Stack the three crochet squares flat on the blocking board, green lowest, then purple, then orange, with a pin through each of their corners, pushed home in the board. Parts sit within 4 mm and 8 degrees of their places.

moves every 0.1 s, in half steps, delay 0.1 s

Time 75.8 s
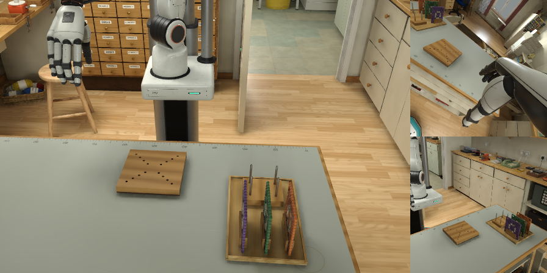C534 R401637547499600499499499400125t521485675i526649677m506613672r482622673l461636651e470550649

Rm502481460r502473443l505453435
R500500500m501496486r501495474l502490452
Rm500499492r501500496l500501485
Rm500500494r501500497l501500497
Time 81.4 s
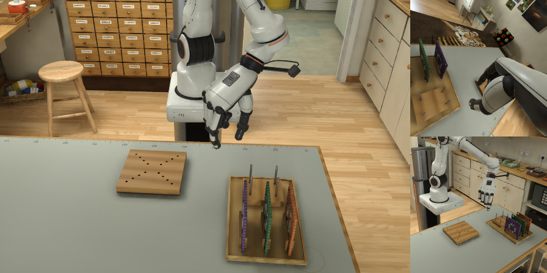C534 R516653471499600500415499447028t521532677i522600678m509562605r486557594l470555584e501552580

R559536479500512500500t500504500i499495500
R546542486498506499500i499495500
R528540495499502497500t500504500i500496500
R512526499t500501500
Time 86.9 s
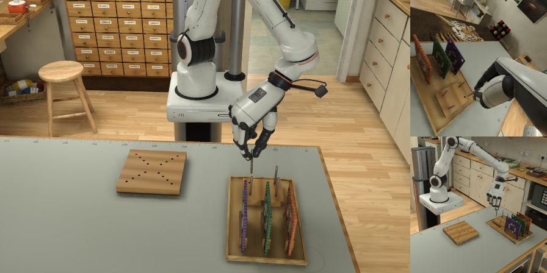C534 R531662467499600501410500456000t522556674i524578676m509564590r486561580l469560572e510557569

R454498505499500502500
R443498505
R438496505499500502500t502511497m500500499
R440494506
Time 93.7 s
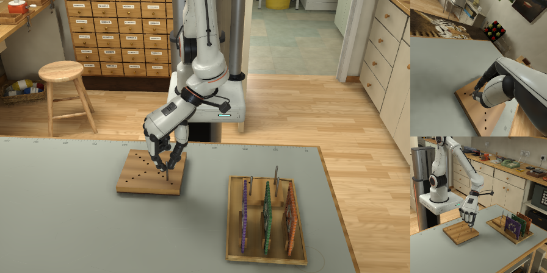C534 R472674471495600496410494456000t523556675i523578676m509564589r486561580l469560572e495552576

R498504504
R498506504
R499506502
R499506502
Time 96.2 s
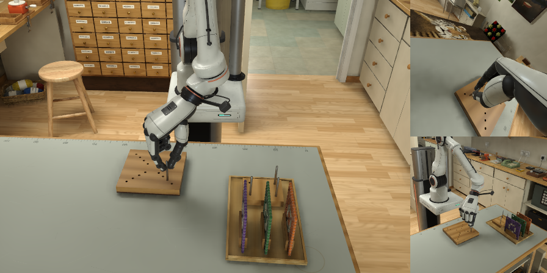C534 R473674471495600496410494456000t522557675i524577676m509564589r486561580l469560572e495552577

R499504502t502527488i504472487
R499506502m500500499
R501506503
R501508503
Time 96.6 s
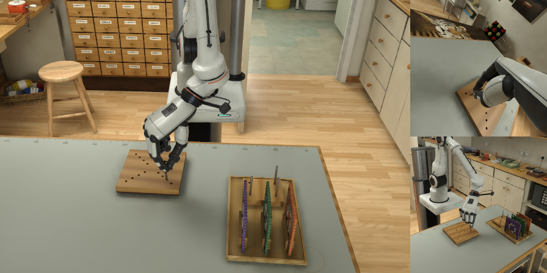C534 R473675471495600496410494456000t519562673i528570674m509564589r486561580l469560573e495553576

R499506502t505520492i500482492l500500499
R496506503t503490504i495511504m499498516r500497513l501496511
R498506504i493508504m499498517r500496514l501496512
R499504502i492507504
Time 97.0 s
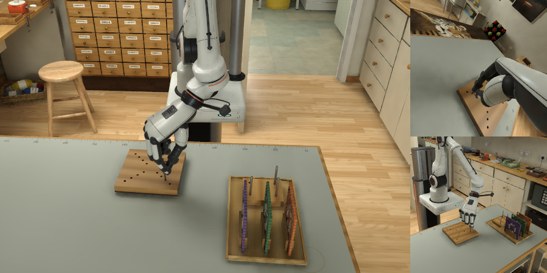C534 R472677471495600496410494456000t520560674i528573676m509561599r486558588l470556579e495553575

R498504504i498500501r500500503
Rt500502500
Rt501516496i502488495m500500497r500501498l500500498
Rt503528490i504476489m500499495r500500496l501500496
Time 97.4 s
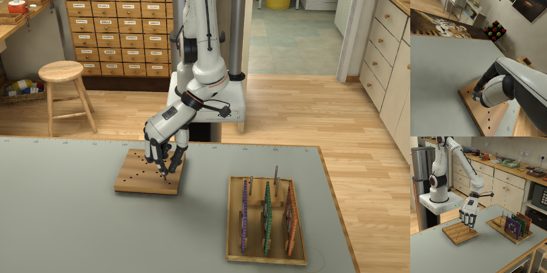C534 R473677470495600496411494456000t522554676i524574678m509562605r486557594l470556584e495553574

Rt504532486i506470485m500500495r500500496l501501496
Rm500500497r500500497
Rt502519492i503482491m501500500r500500499l501500500
Rt501499498i500502498m500500503r500500503l500500502
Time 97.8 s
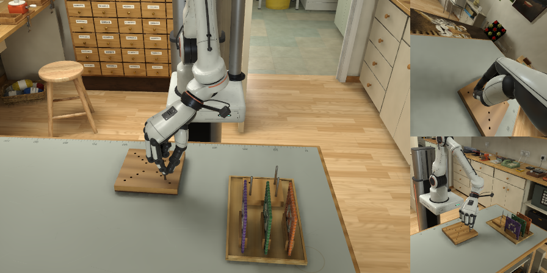C534 R473678471495600496411494456000t521558675i524573677m509561600r486557589l470557580e495553574

Rt500485501i498517501
Rt500484502i497518502m500500503r500500503l500500503
Rt500487502i497517502m500500503r500500502l500500502
Ri499506501l500499502
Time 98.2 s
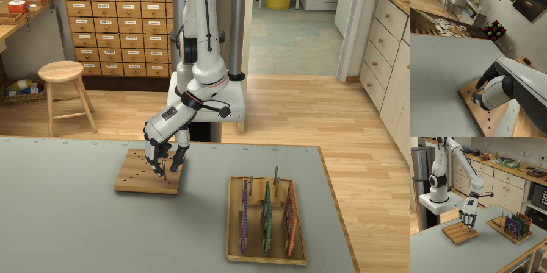C534 R472678471495600496410494456010t521544676i522589678m509561604r486557593l470556583e495553574

Ri500501500
R500498500
R501498498
R501496498
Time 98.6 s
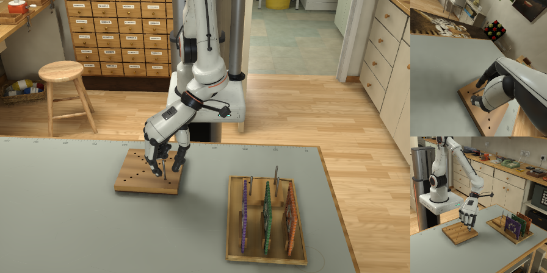C534 R472678471495600496410494456014t521541676i522592678m509562606r486557594l470555584e495553574

R501488498
R500476500
R497462501
R496452503
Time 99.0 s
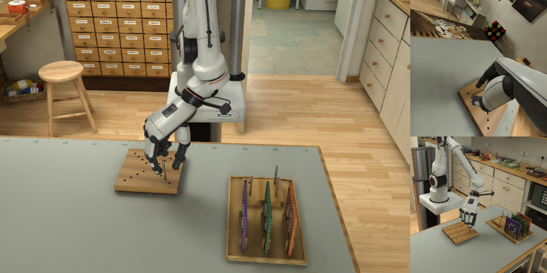C534 R473674470495600496410494456014t521541676i522591678m509562606r486557594l470555584e495553576

R496448503
R498452504
R499462502
R501476503
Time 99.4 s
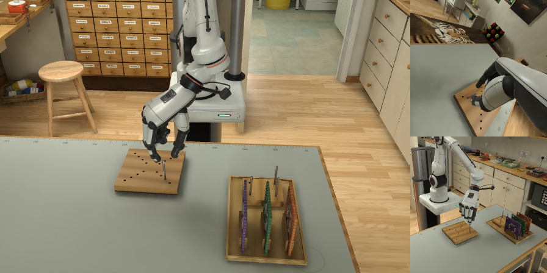C534 R472664470495600496410494456014t521541676i522591678m509562606r486557594l470555584e494551581

R502488501
hold
hold
hold
R487506511t500503500i500498500
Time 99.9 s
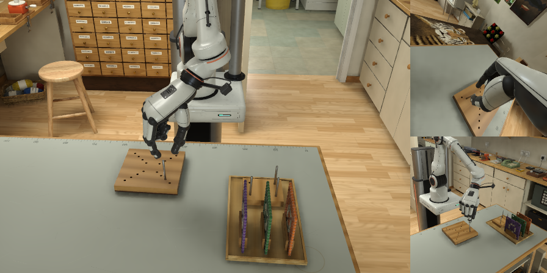C534 R473662470495600496410494456014t521541676i522591678m509562606r486557594l470555584e494551583

R479514518t500505500i500496500
R483516516t500505500i500496500
R494512506t500504500i500495500
R499510502t500504500i501495500
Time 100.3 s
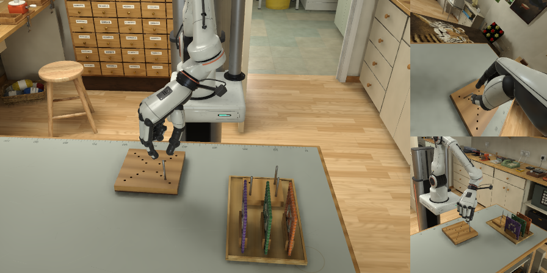C534 R470664473495600496410494456008t521546676i522588678m509561606r486557594l470555584e493551584

R500508500t500504500i501495500
R500508500t500504500i501495500
R500508500t500504500i500495500
R501508503t500504500i500495500
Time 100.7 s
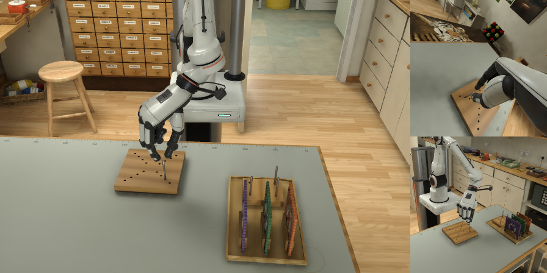C534 R470666473495600496410494456000t522551677i523582678m509561606r486557594l470555584e494551583

R501506503t499504500i500495500
Rt500504500i501495500
Rt500504500
R501500498i500499500
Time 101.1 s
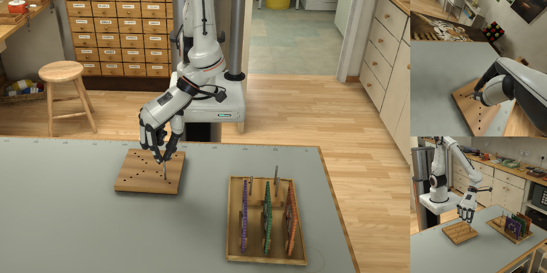C534 R470668473495600496410494456000t521555677i523576679m509561606r486557594l470555584e494551582

R502500496t501505498i501494498m500500499r500500499l500500499
R502500496i501493497m500500496r500501496l500501497
R503500499t500506498i501492498m500499495r500500496l501500496
R503500499m500500495r500500496l501501496
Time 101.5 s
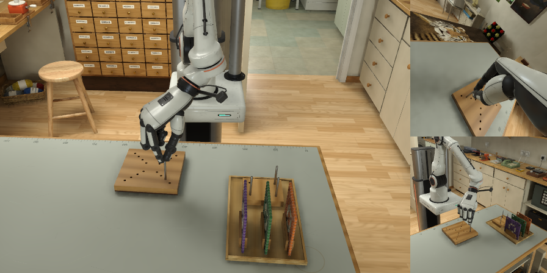C534 R470668472495600496410494456000t522558676i524573678m509562604r486557592l470556583e494551581

Rm500500496r500501496l500501497
Rt501505499i501494498m500500496r500501496l500501497
Rt501506499i501494498m500501496l500501497
R499500502r499501498
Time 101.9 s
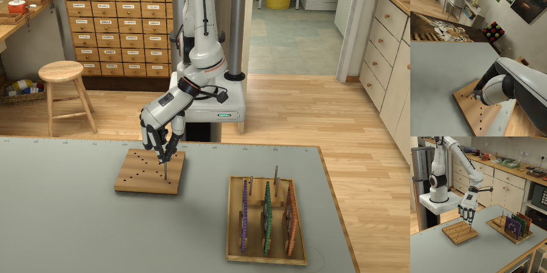C534 R471668472495600496410494456000t521558676i524572678m509561598r486558586l470557578e494551581

R499494502m500501500l501500500
R500490500r500500501l500500501
R503492495r500500501
R504496493t501504499i501496499m500500502r500500501l500499501
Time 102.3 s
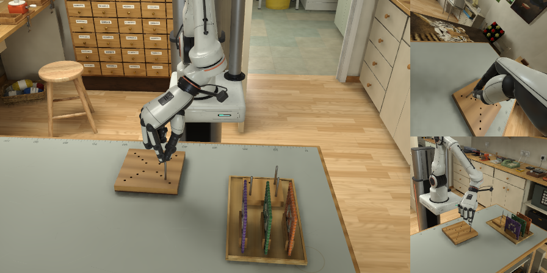C534 R471667472495600496410494456000t521559677i524572678m509563596r486559585l470557577e494551581

R503500495t501505498r500500502l501499502
R501502498m500500502
R500504500t500504499m500499502r500500502l501500502
R499506502t501507498i501492497m500499500r500500499l501500500
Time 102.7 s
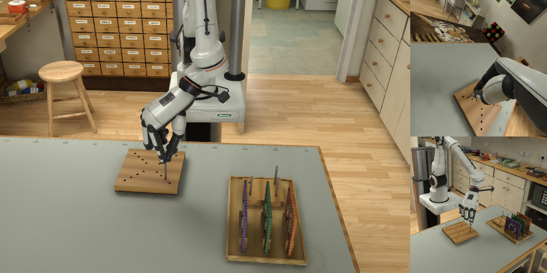C534 R471667470495600496410494456000t521559676i524572678m509562598r486558587l470556579e494551580

R499506502t501507498m500500498r500500498l500501498
R499508502t501506498i501493498m500501497r500500497
hold
hold
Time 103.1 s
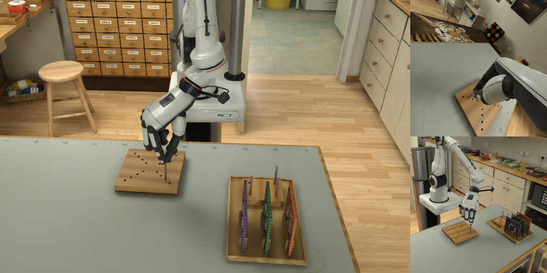C534 R472667470495600496410494456000t521559676i524572678m509562597r486558586l470557578e494552580

Rm500500501
Rr500500501
Rl501499501
R497508505
R495508509
R494508511
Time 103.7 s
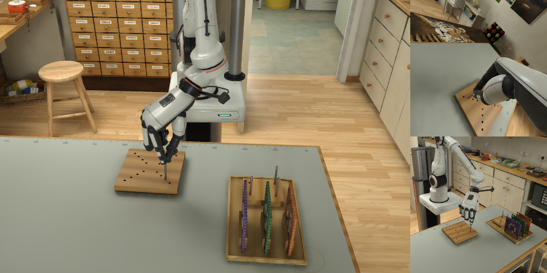C534 R471667470495600496411493456000t520559676i524571678m509563597r486558586l470557578e494552580

R493508508
R494510506
R497512505
R499514506
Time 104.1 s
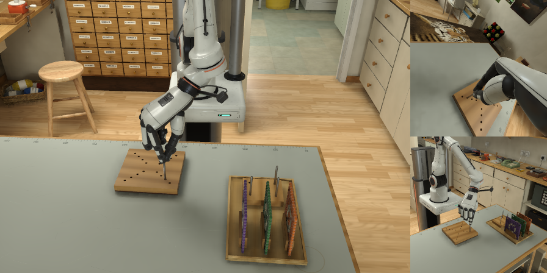C534 R471668471495600496410493456000t520559676i524571678m509563597r486558586l470556578e494551581

R499516506
R498512504
R497512505
hold
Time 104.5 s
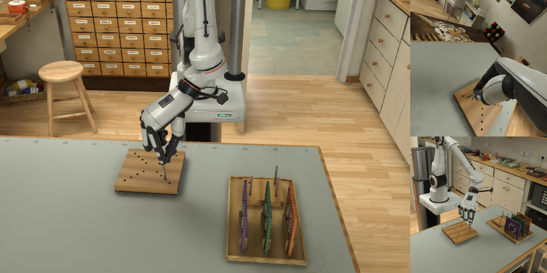C534 R471669471495600496411493456000t520558676i524571678m509563597r486558586l470556578e494552580

Rt502508498i501493498
Rt502509497i501492497m500500499r500501499l500501499
Rt502511497i501491497m500500498r499501498l500501498
R497500505
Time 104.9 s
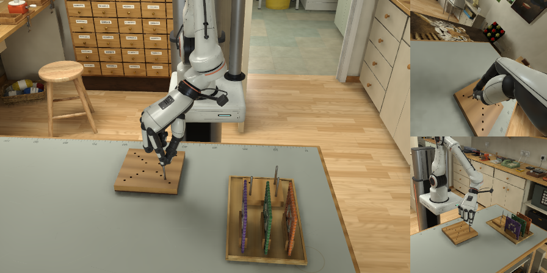C534 R471670471495600496411494456000t520557677i525569677m509563597r486558586l470557578e494552580

R498486504t502508498i500497499m500500501r500500501l501500501
R501470503t502505499i500501500m500499507r500498504l500499502
R512456499t502496500i499510501m500500508r500497506l500499502
R526452498t502501500i499505501m500500507l500499502
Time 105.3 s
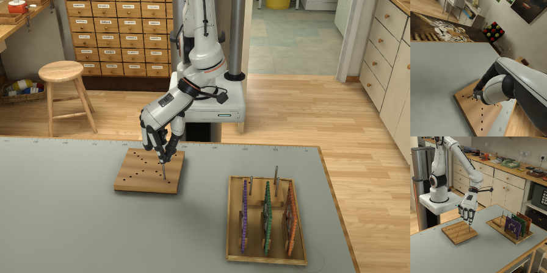C534 R471667471495600496410494456000t519557677i524570678m509562598r486558587l470557578e494551581

R540462497t502496500i499509500m500500504r500500503l500500502
R556476498501500498500t500498500i499503500r500500503l501500502
R566488495t500493500i499507500r500501502l501500502
R571494495504500497500t500498500i500502500r500501502l501500502
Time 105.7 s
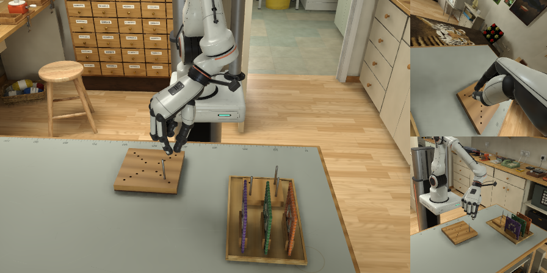C534 R479659471495600496410494456000t521555677i523579678m509562605r486556592l469556581e495551584

R574498494t500493500i499506500l500500502
R573496496t500498500i499502500l500500502
R574496497502500496500t500494500i499506500l500499502
R576496498t500499500i500502500
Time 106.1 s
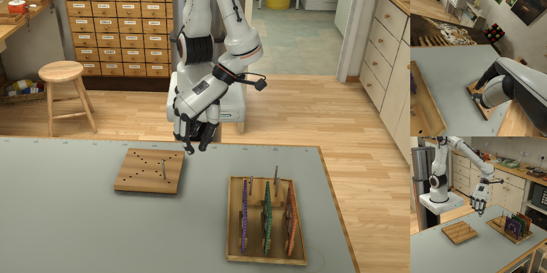C534 R495658470495600497410495456003t521548677i522584678m509562606r486557594l469556583e498552580

R574498497502498496500t500496500i499504500
R572496498502498496500t500498500l501500500
R570498497502500496500t500497500i499504500
R572500498502500496500i500502500
